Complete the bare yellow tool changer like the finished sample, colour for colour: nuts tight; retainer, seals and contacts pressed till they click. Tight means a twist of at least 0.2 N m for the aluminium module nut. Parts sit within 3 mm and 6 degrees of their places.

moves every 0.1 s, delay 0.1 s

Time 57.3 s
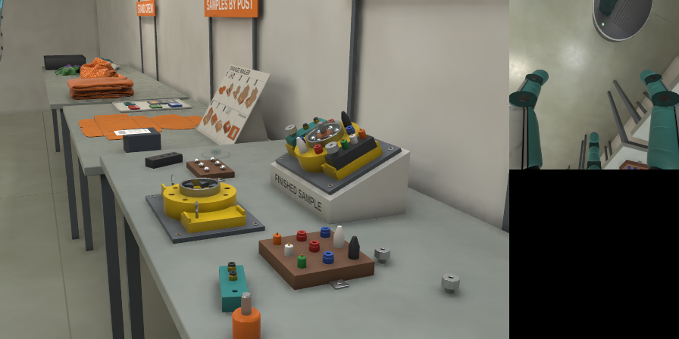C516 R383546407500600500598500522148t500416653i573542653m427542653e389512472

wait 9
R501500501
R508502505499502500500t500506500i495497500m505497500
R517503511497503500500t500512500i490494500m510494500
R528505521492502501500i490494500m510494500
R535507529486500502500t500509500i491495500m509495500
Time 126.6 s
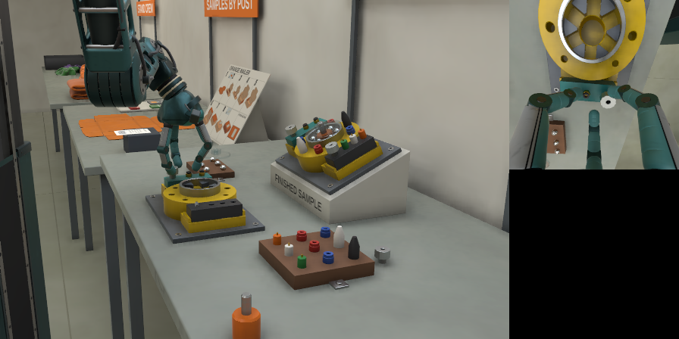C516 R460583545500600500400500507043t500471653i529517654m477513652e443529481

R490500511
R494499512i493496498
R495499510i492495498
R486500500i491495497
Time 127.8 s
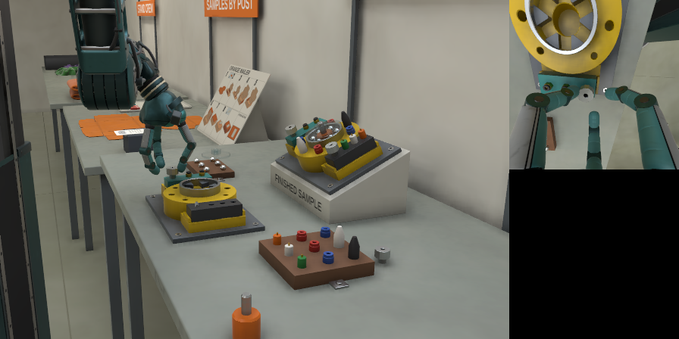C516 R451583543500600501400500507045t500465654i525514652m475515652e440530478

R493500491t500509498
R506500489t500509498
R519500487t500508498
R518500493t500501500
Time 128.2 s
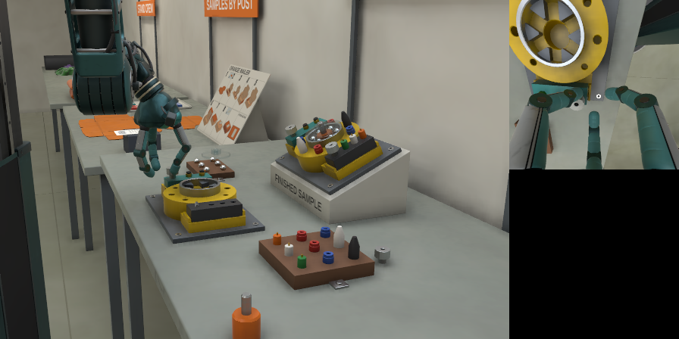C516 R451583538500600500400500507040t500473652i525514652m475515652e440531473

R510500502t500497501
R508500508t500495501
R510500510m502499500
R513500508
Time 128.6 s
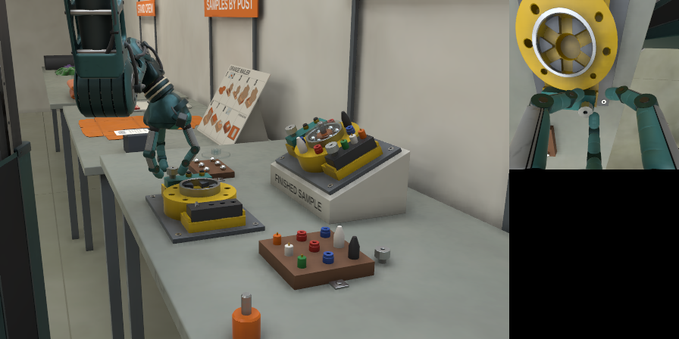C516 R455583537499600500400499506042t500473652i525514652m472516653e442532473

R514500504m506497499
R513500499m507496499
R511500499m508495498
R507500510m509495498
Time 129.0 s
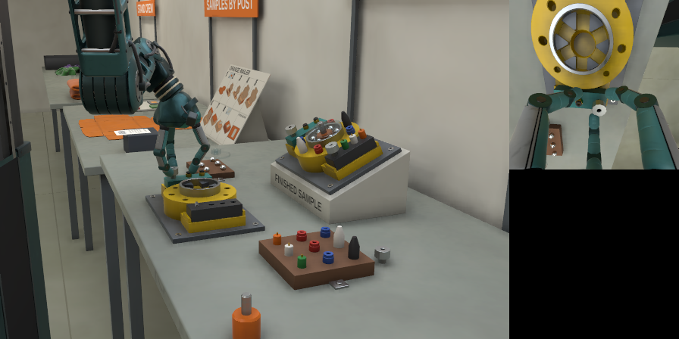C516 R460583540499600501400499507045t500471652i525514652m470517654e443531474

R503500522m509495497
R497500519m503498499
R492500508m498501500
R489500504i499500500m496502501
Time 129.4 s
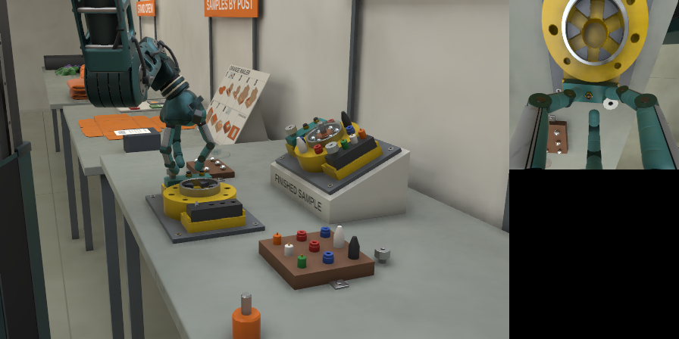C516 R462583545500600500400500507039t500471652i526515652m478512651e443529481

R488500505
R489500508i496498500
R490499510i494497499
R494499511i493496499
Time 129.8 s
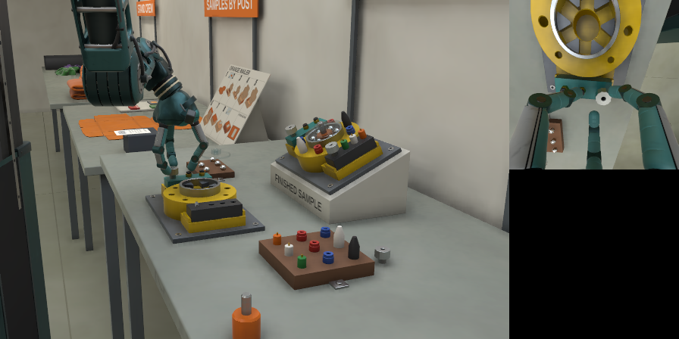C516 R458583546500600500400500507045t500471652i530517653m475514652e442529482

R497500510i492495498
R499500506
Ri493496498
Ri493496497
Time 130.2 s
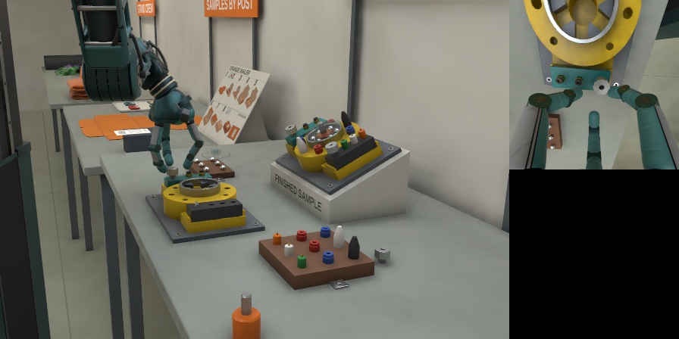C516 R455583550500600500400500507043t500471652i528516653m475514652e441527485

Ri493496497
R500500499
R489501493
R479501487i499499500
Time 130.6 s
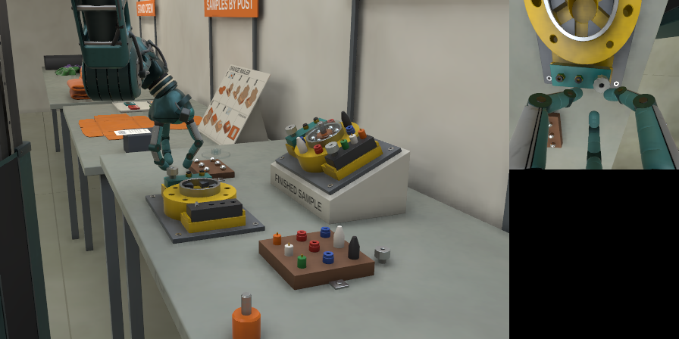C516 R455582550500600501400500507039t500471652i521512651m475514652e441527485

R485500487i503502501
R498500489i505503502
R503501488
R502500485t500504499
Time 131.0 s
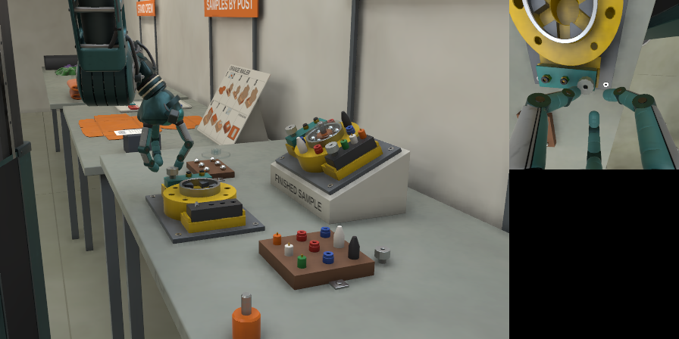C516 R450583547500600502400500506041t500467653i522513651m475514652e440529481

R499500483t500506499
R496500484t500508498
R493501488t500509498
R494500492t500509497
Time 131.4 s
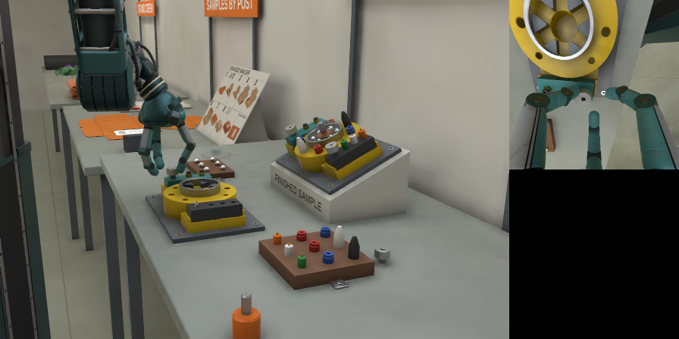C516 R451583541500600501400500507044t500466654i525514652m475514652e440530477

R506500490t500509498
R518500487t500507498
R518501494t500500501
R511500503t500496501
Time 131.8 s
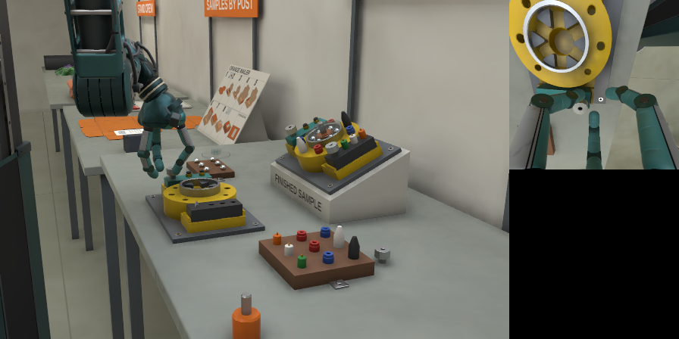C516 R453583536500600500400500507038t500476651i525514652m475514652e441532472

R508500508t500495501
R510500509
R513500507m504498499
R514500504m506497498
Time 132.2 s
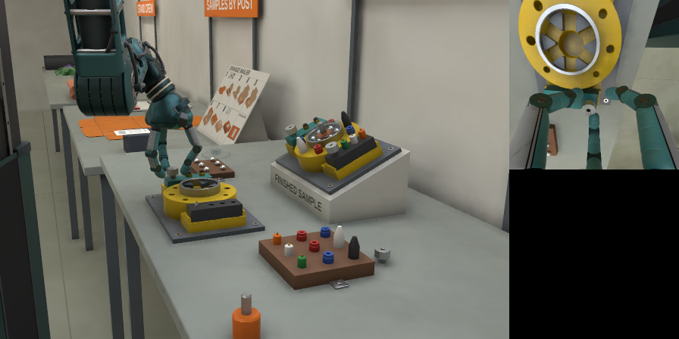C516 R456583538499600500400499506044t500471652i525514652m470517653e442531474

R513500500m507496498
R511500499m509495498
R507499510m509495498
R503499522
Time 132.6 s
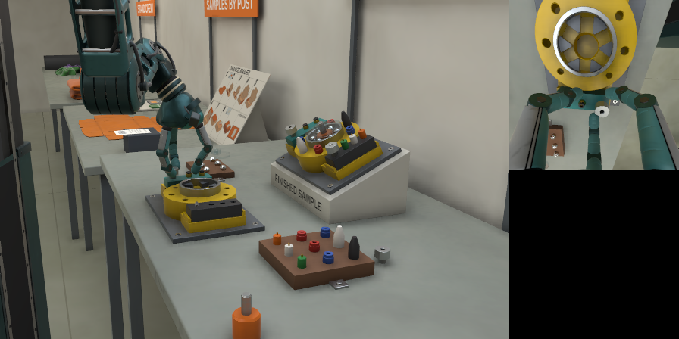C516 R462583540499600501400499507044t500471652i525514652m471517653e443531475

R497500519m503498499
R492501507m498501500
R489500503m496502501
R487499505
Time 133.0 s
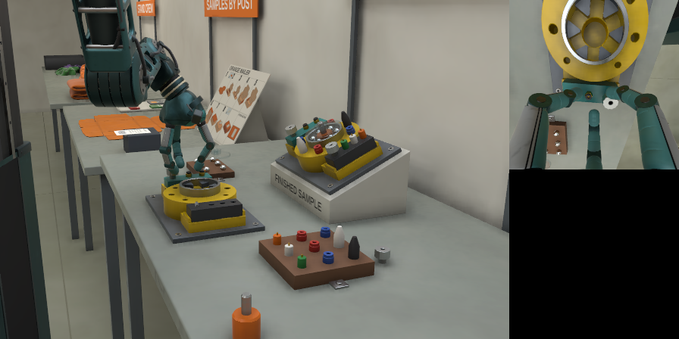C516 R462583545500600499400500507040t500471652i527515653m478513651e443529481

R487499509i497498499
R489499512
R494500512i494496498
R496500510i493496498
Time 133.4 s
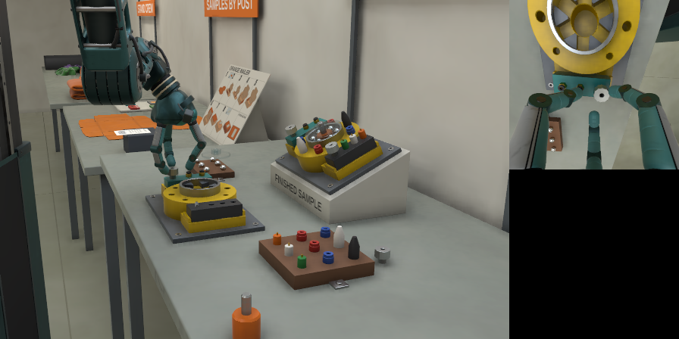C516 R456583547500600500400500506045t500471652i530517654m475514652e442528483

R495500505i493496498
R494499499i493496498
R499499485i497498499
R504499474500497500500i501501500
